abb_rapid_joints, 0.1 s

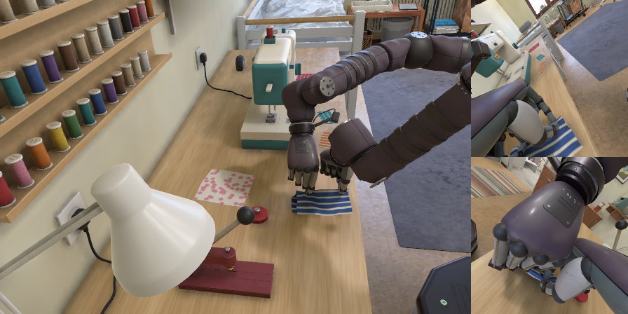R joints 13 78 64 66 -52 65 -56, 683 49 47, 1 -2 -100, -14 99 -2, 0, tips 15 34 139, 15 49 140, 7 37 66, -9 36 58, -23 36 52. L joints -2 44 -5 102 -140 -36 63, 599 36 45, 0 -3 -100, -14 99 -3, 0, tips 15 -35 139, 15 -49 139, 7 -38 65, -10 -36 58, -23 -35 52. Torso joints 462. Camera 677 841 674, 20 -81 -55, -98 -19 -8
T_ROB_R: MoveAbsJ [12.9,77.8,64.4,65.8,-52.2,65.0,-56.3], vmax, fine, tool0;
T_ROB_R: g_MoveTo 0.0;
T_ROB_R: Set_thumb [15.2,34.4,139.3];
T_ROB_R: Set_index [14.9,48.7,139.7];
T_ROB_R: Set_middle [7.0,37.2,65.6];
T_ROB_R: Set_ring [-8.9,36.0,58.0];
T_ROB_R: Set_little [-22.8,36.0,52.2];
T_ROB_L: MoveAbsJ [-2.2,43.8,-4.9,102.2,-140.1,-35.9,62.5], vmax, fine, tool0;
T_ROB_L: g_MoveTo 0.0;
T_ROB_L: Set_thumb [15.2,-34.8,138.9];
T_ROB_L: Set_index [15.2,-48.9,139.3];
T_ROB_L: Set_middle [7.0,-37.9,65.3];
T_ROB_L: Set_ring [-9.7,-36.3,57.6];
T_ROB_L: Set_little [-23.4,-35.5,52.3];
Set_torso [461.7];

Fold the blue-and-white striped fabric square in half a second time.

T_ROB_R: Set_thumb [16.2,42.2,137.2];
T_ROB_R: Set_index [16.1,41.1,136.6];
T_ROB_R: Set_middle [6.9,37.3,65.6];
T_ROB_R: Set_ring [-8.8,35.9,58.6];
T_ROB_R: Set_little [-22.8,35.2,52.8];
T_ROB_L: Set_thumb [16.0,-41.7,136.8];
T_ROB_L: Set_index [17.1,-42.1,136.4];
T_ROB_L: Set_middle [6.9,-37.4,65.8];
T_ROB_L: Set_ring [-9.7,-36.4,57.6];
T_ROB_L: Set_little [-23.4,-35.5,52.4];
